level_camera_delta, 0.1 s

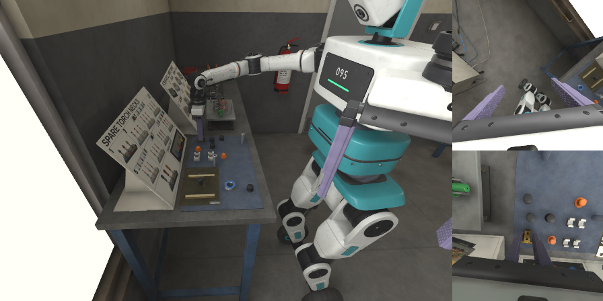R -114 513 820, 0 100 0, -1 0 -100, 27. L 205 219 173, 0 100 0, -84 0 55, 128. Base. Camera 542, 0 59 81, 100 -1 0

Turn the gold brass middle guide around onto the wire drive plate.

R499500501500500500492 L500500500500500500500 B500500500
